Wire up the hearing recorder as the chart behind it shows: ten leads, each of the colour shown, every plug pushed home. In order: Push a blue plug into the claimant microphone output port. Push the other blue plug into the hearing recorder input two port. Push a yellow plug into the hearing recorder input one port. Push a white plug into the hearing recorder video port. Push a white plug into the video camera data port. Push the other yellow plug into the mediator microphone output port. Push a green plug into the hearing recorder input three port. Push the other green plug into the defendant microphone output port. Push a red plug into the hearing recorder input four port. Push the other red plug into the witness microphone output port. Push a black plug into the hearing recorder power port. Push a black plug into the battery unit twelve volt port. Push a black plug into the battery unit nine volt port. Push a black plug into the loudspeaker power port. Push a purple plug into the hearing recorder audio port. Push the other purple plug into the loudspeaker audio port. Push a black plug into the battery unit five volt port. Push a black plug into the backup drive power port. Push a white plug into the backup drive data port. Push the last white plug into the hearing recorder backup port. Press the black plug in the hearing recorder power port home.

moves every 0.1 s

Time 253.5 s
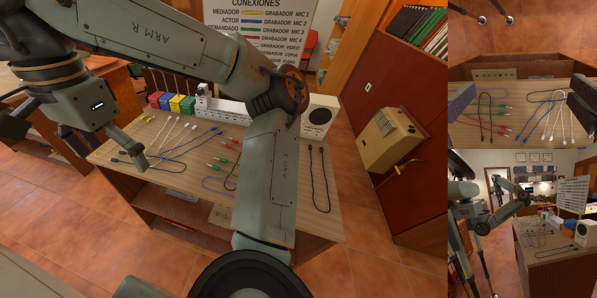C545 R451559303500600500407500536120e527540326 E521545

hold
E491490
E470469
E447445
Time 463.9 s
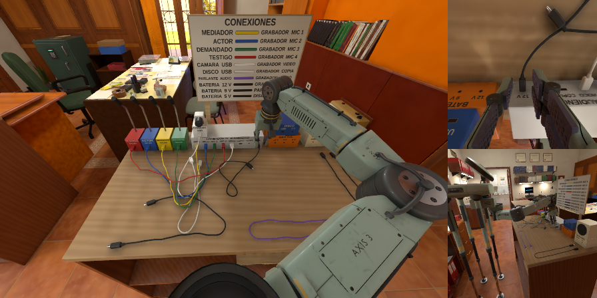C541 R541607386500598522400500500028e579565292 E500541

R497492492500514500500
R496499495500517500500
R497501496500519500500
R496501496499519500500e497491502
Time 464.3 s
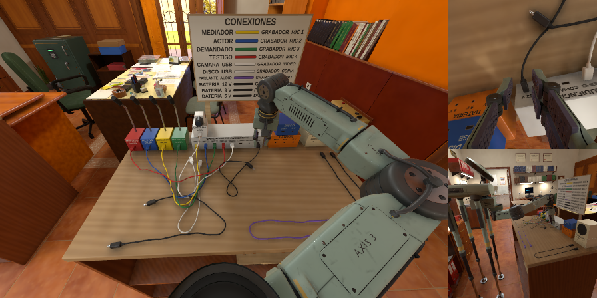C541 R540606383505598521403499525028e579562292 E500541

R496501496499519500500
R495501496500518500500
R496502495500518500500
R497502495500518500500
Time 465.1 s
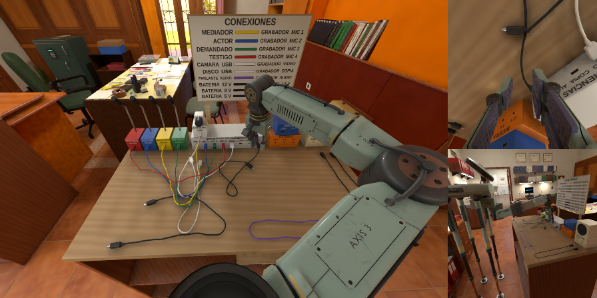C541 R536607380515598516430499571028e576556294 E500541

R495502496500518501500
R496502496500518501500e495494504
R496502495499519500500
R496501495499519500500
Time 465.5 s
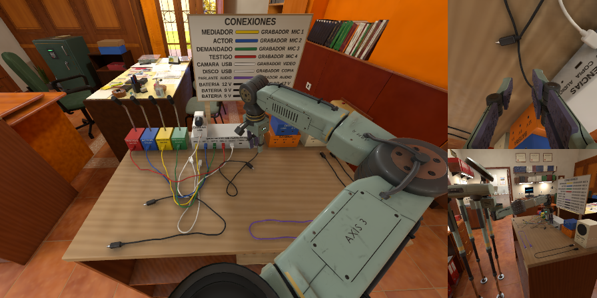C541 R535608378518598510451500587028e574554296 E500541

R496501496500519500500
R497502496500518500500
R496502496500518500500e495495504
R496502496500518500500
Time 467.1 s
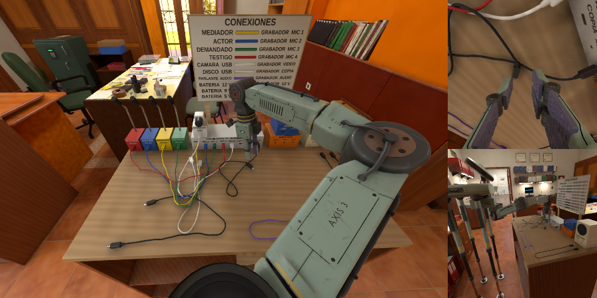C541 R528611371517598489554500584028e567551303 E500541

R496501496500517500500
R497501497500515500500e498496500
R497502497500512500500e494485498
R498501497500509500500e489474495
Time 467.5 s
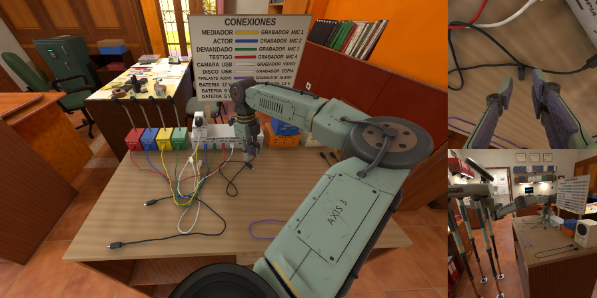C541 R526612369515598485570500571028e566548302 E500541

R498500498500506500500e488472495
Re491481497
R500500500500501500500
hold
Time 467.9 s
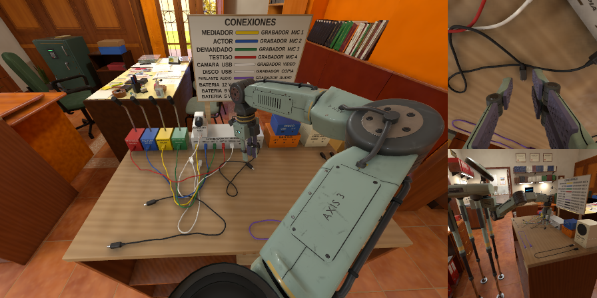C541 R526612369515598485573500568028e563540301 E500541

hold
R500501500501500501500
R499503501501499502500
R500507501502498502500
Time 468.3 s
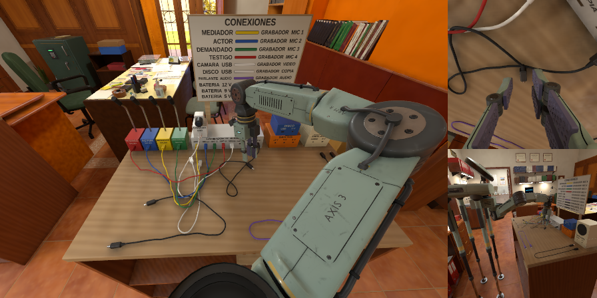C541 R526613369513598486572500569028e563541301 E500541

R500511501503497503500e511513497
R500515500504496504500e516521496
R499518500503496504500
R499518501502498502500
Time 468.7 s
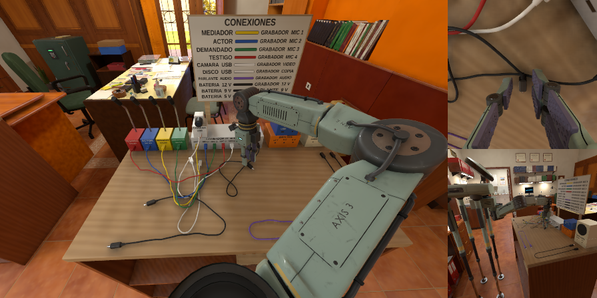C541 R526619369509599491569501573028e568547299 E500541

R500515501501499501500
R501511501
R501507500
hold
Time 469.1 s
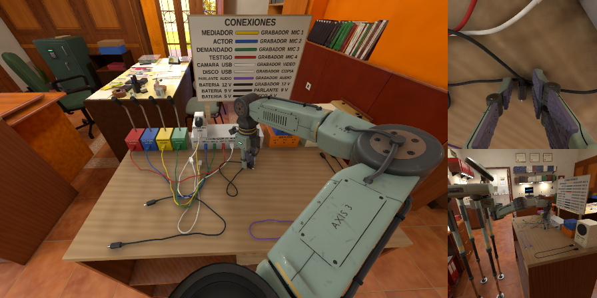C541 R526623370508599492569500573028e570550300 E500541

hold
hold
R500502500500500500490
R499502500500500500490
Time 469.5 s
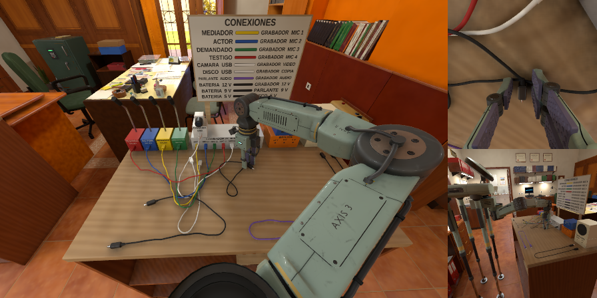C541 R526623370508599491568501573025e570550300 E500541

R500501500500500500490
R500501501500500500490
R501501501500500500491
hold
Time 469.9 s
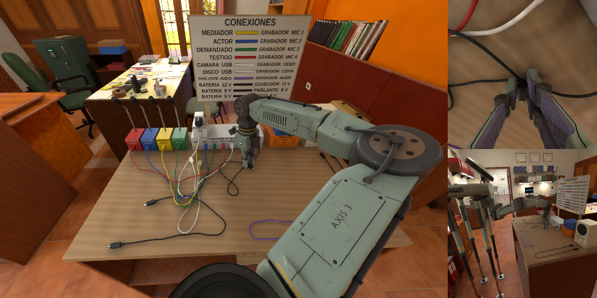C541 R526623370508599491568501573013e570550300 E500541

hold
R500501500501500500496
hold
R500501500500500500504
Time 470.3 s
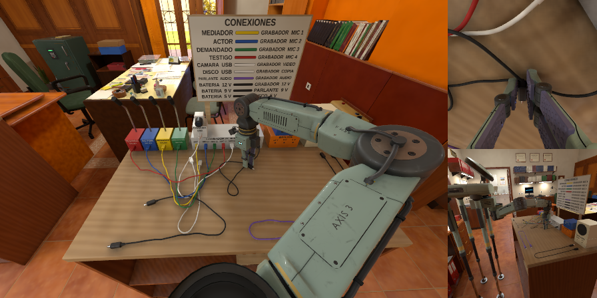C541 R526623370508599492568500573012e570550299 E500541

hold
hold
R500497500
R500493499
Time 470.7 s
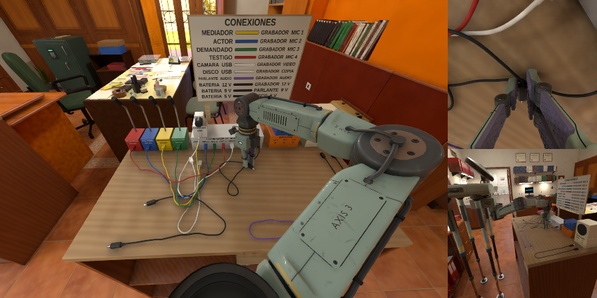C541 R526622370508599492568501573012e570550300 E500541

R500485498
R501479497
R502475498500498500500
R504474499500495499500
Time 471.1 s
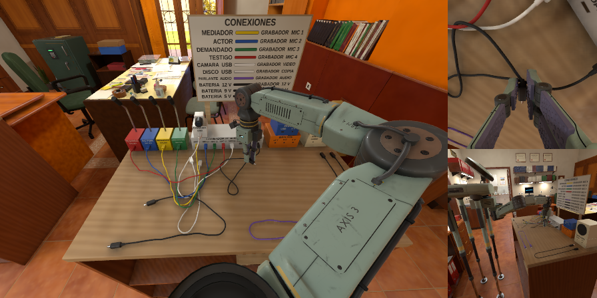C541 R526614369508599492567500574012e570547298 E500541

R507480500500490499500e502498496
R510489500500486499500e506509497
R512495501500485500500
R512498502500484499500
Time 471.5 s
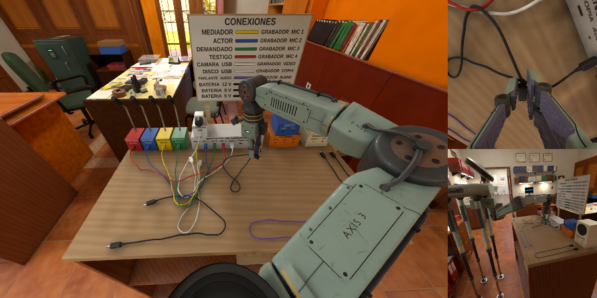C541 R531608369510599494551500586012e571548296 E500541

R512498502500484499500
R512499502500484499500
R512499502500484499500
R511498503500484499500
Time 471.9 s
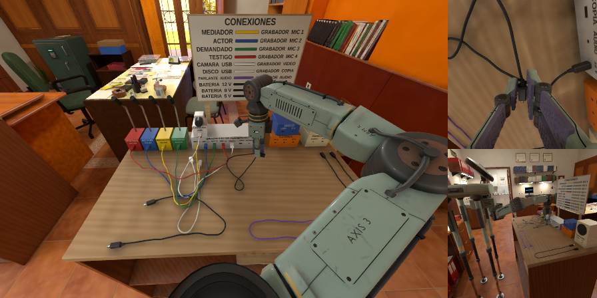C541 R536608370513599497530499595012e573550294 E500541

R511498502500484499500
R512499502501484499500
R512499502501483499500
R512499502500484499500e504500493
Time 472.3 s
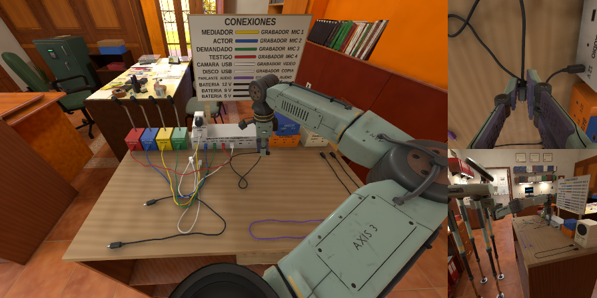C541 R540607371514599501506498600012e575552292 E500541

R512499501500484499500
R512499501500484499500
R511499502500484499500
R512499502500484499500
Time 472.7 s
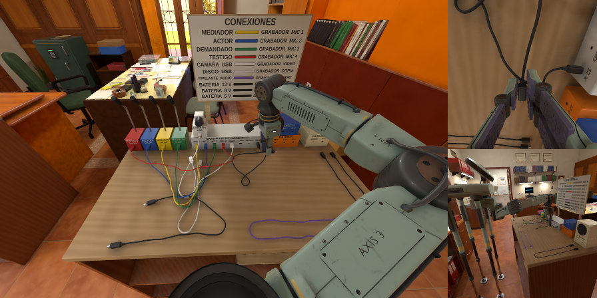C541 R545607371515599504483499599012e577553289 E500541

R512499502500484499500
R512498503501484499500
R512498503501484499500e504501493
R512499502500484499500
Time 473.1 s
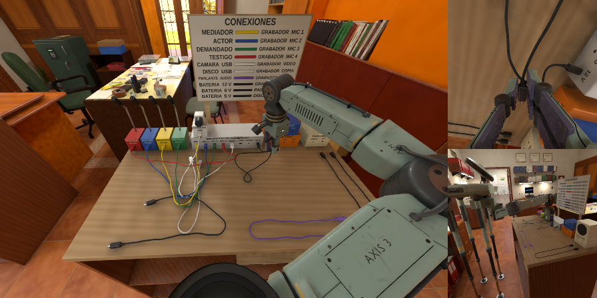C541 R550606372515599508461498592012e579554286 E500541

R512499502500484499500
R512499502500484499500
R512498502500484499500
R512498502500484499500
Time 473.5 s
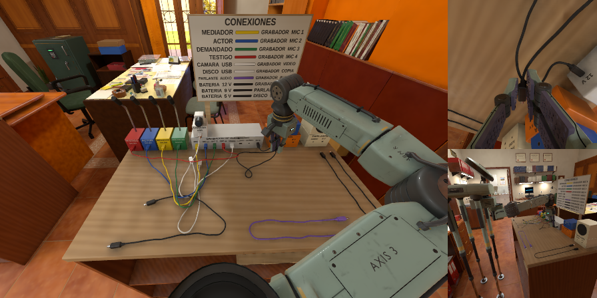C541 R555606373513598511440499580012e581556284 E500541

R512498502500484499500e504502493
R513499502500484499500
R513499501500484499500
R512499501501484499500
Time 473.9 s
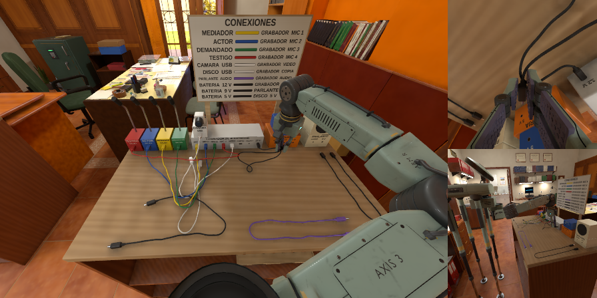C541 R560606374511598514423500564012e583558281 E500541

R511498501501484499500
R511499502500484499500
R510501503500484499500e502503496
R508504503500483499500
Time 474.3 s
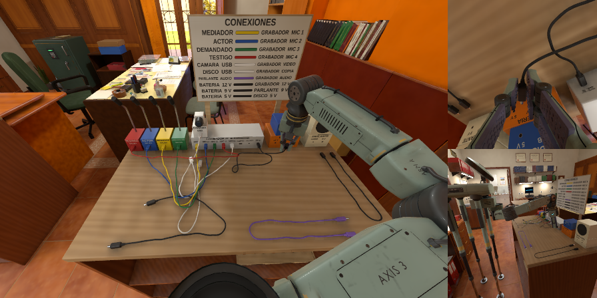C541 R564606375509598517410500544012e584561279 E500541

R503507505501483499500
R498509507501484500500
R496511508501485500500
R496512508501485499500
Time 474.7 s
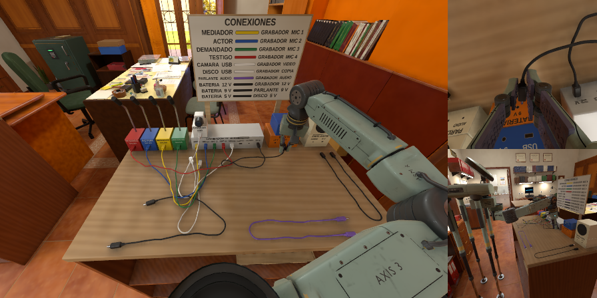C541 R564610378505598520402500522012e585565280 E500541

R497512507501485499500e500507504
R497511506500486500500
R497510507500487500500
R497509508501489500500
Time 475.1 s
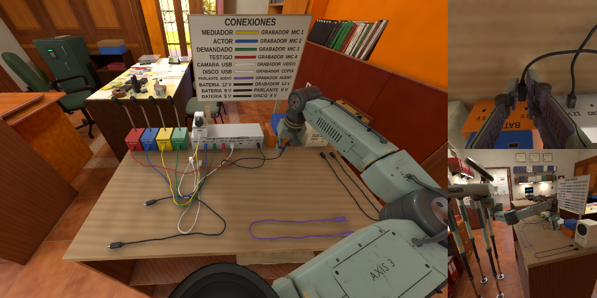C541 R562614381501598521400501502012e585568281 E500541

R497508509501492500500
R498508511500494500500
R499506512500497500500
R499504511
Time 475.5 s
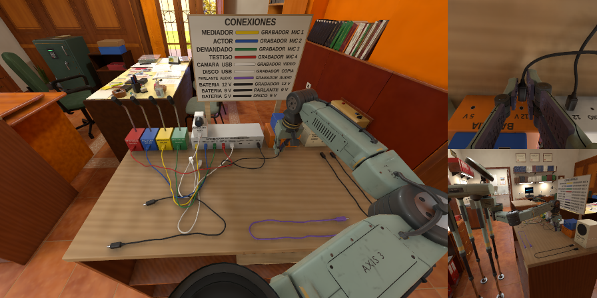C541 R562617385499598521400500495012e584571285 E500541

R499501508
R500500505
hold
R500500501
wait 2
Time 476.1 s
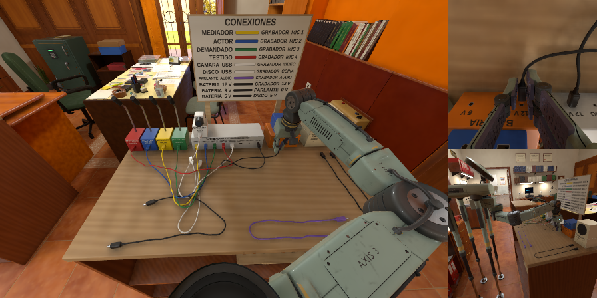C541 R562617387500598522400501496012e583571287 E500541

hold
R500500501499499500500
R500500501498499500500
R500499502497499501500
R501499502497499501500
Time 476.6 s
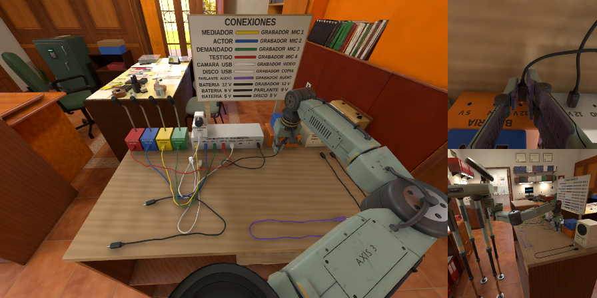C541 R561617388499598519400500494012e582571289 E500541

R501500502497499500500
R500500502498499500500
hold
R501500500499500500500
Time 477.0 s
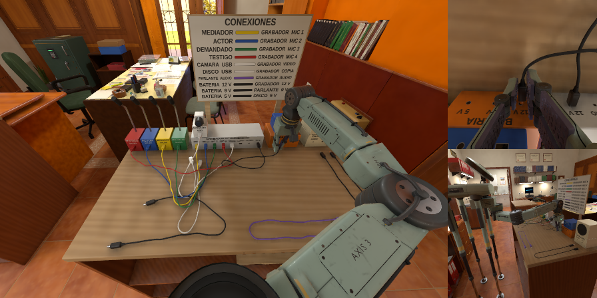C541 R562617388498599516400499493012e581571291 E500541

R501500500
hold
hold
R501500500501500500500
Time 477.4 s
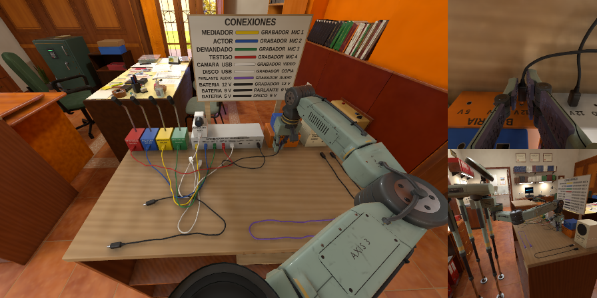C541 R562617388498599515400499493012e581571291 E500541

R501501500502500500500
Re502499496
R500500501
R500499502
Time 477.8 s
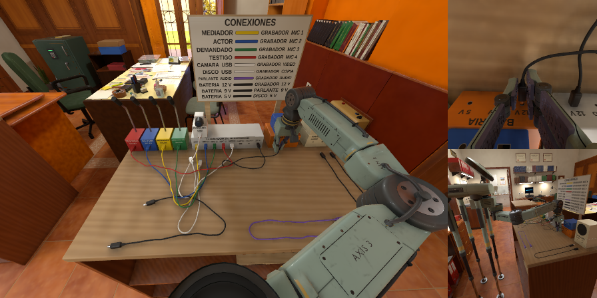C541 R562618388498599517400499493012e581571290 E500541

R500500502
R501500502
R500500503
R500500502501500500500
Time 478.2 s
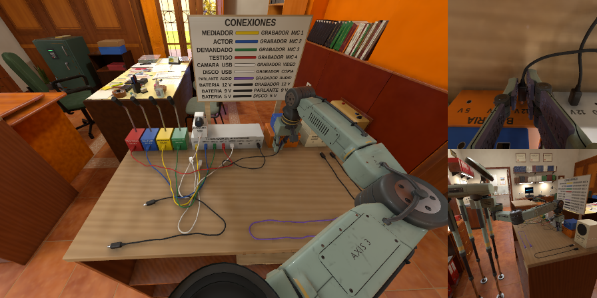C541 R562618389498599517400499493012e581571291 E500541

hold
hold
R500500502
hold
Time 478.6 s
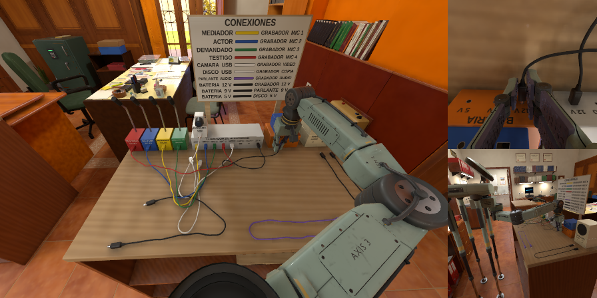C541 R562618389498598517400499493012e581571291 E500541

R500500504
R500500506
R500500507
R500500507501500500500
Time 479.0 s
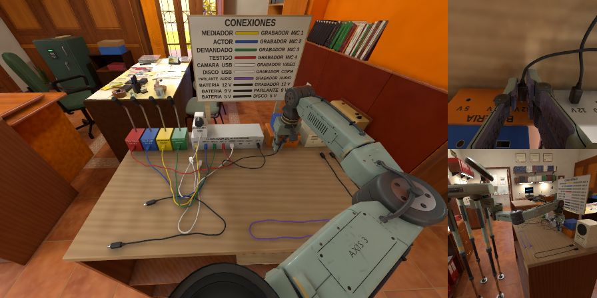C541 R562618390498599516400499493012e580571293 E500541

R500500507
R500500506
hold
R500500506
hold
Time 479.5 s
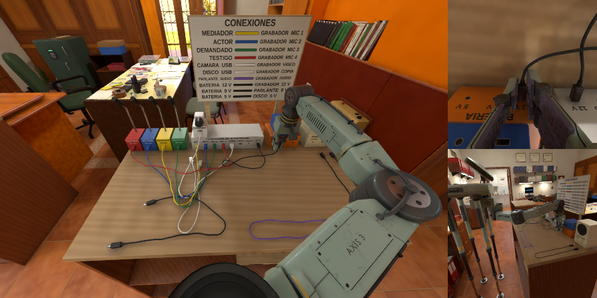C541 R562618391497599516400499493012e580571294 E500541

hold
R500500505
R500500504
R500500502
R500500501
R500499499
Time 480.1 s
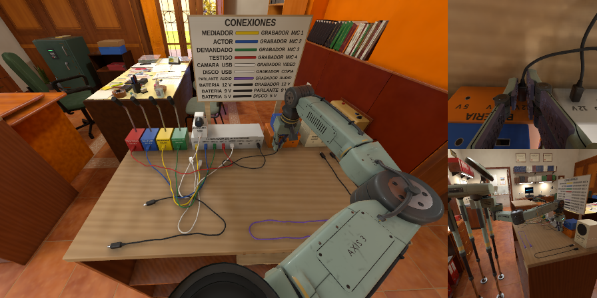C541 R562618391498599517400499493012e580571293 E500541

R500499499
hold
R500499499
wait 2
R500499499500500500516
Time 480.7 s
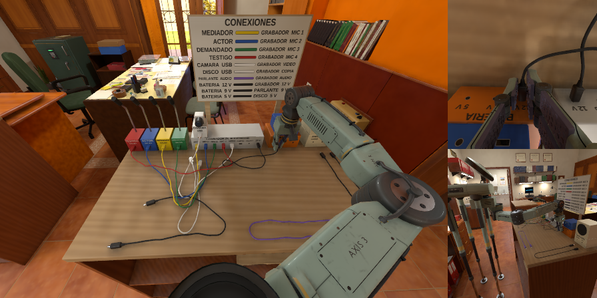C541 R562618391498598517400499493012e580571292 E500541

hold
hold
hold
hold
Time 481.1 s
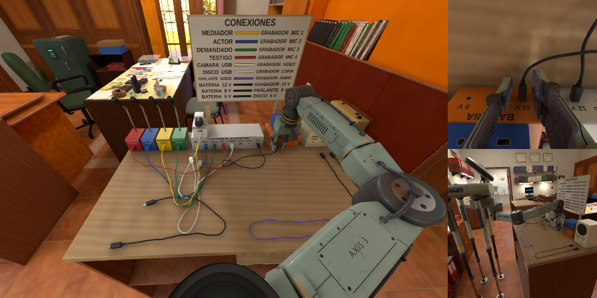C541 R562617391498598517400499493028e580571292 E500541

hold
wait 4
R500499499
R500496497
R500491495
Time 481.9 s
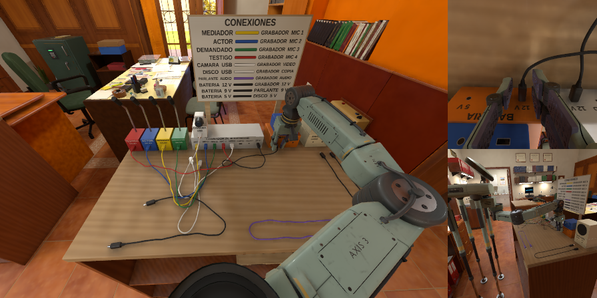C541 R562617390498598517400499493028e581571292 E500541

R500486492e502490494
R504482490
R512480488
R522486489500501500500
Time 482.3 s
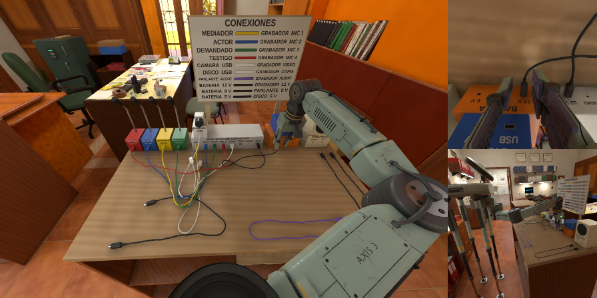C541 R564610386498598518400499493028e582567288 E500541

R532495493501502500500
R538502495501502500500e505501489
R539504496501502500500
R539503496501502499500
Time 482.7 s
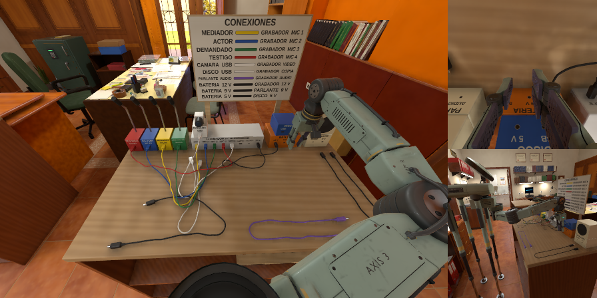C541 R578609384498598519400499495028e584567284 E500541

R540504497501503499500
R540504496501503500500e503502494
R540504496502502500500
R538503496502502499500
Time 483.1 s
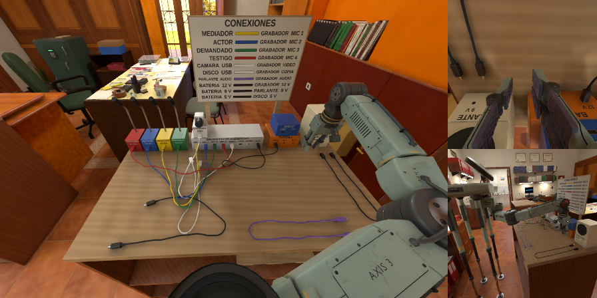C541 R595611382499598521400499499028e585570282 E500541

R536504498501502499500
R532503499501502499500
R527503499
R520502499e499498502
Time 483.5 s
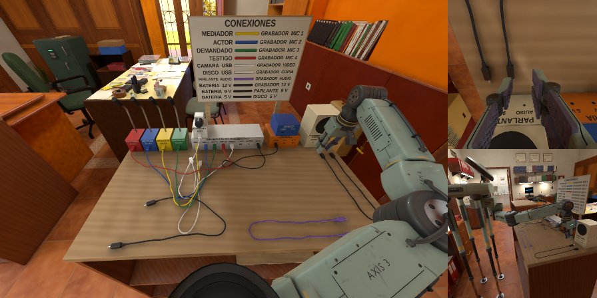C541 R609612381500598522400500501028e585571283 E500541

R513501499
R507499499
hold
hold
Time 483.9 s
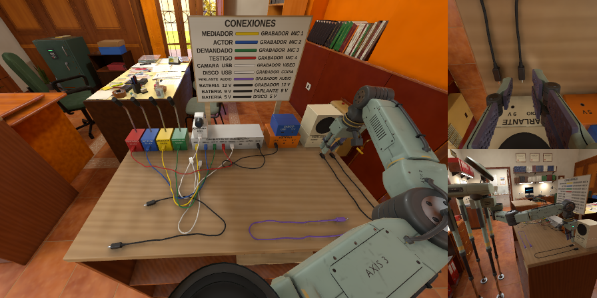C541 R612613381500598522400500501028e585571283 E500541

hold
R500502500
R500504500
R501507499501498500500
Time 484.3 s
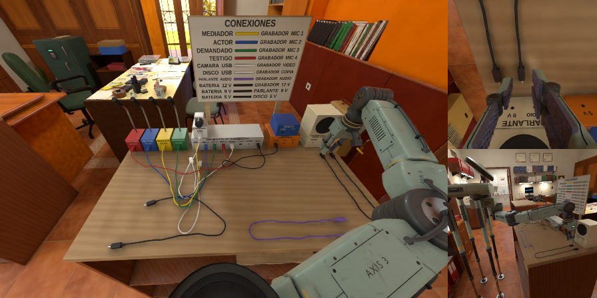C541 R612614381500597522400500501028e585571283 E500541

R501510498501497500500
R501515498500496500500
R500518499500496500500
R500516499
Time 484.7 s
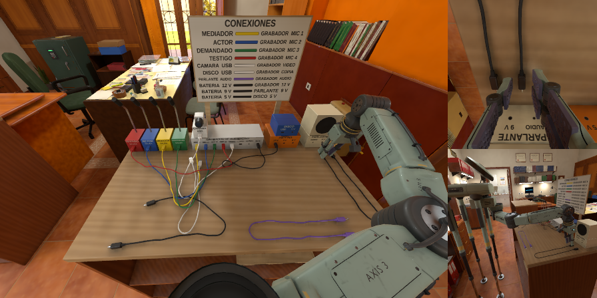C541 R613620380499597523400500496028e586575282 E500541

R500513499
R500509500
R500506500
hold
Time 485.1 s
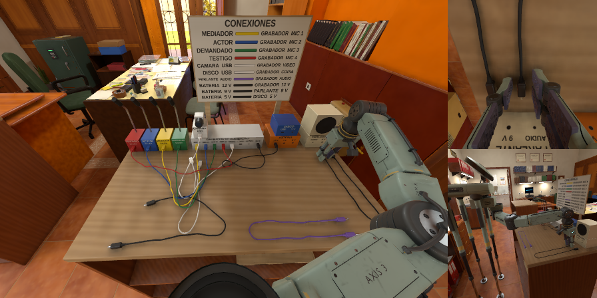C541 R613623380499597523400500496028e586577281 E500541

hold
hold
R500500500500500500480
hold
hold
